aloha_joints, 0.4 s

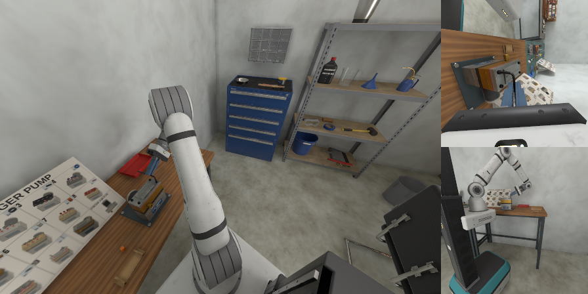R joints 25 35 100 39 95 120, 491 -47 986, -30 83 -47, -16 45 88, 4. Torso joints 455. Base. Head -51 40. Camera -22 84 1496, 48 -59 -64, -77 -63 0
[0.436, 0.617, 1.749, 0.681, 1.666, 2.097, 0.04, 0.455, 0.000, 0.000, 0.000, -0.886, 0.701]

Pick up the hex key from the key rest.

[0.434, 0.627, 1.749, 0.681, 1.656, 2.091, 0.00, 0.455, 0.000, 0.000, 0.000, -0.886, 0.701]
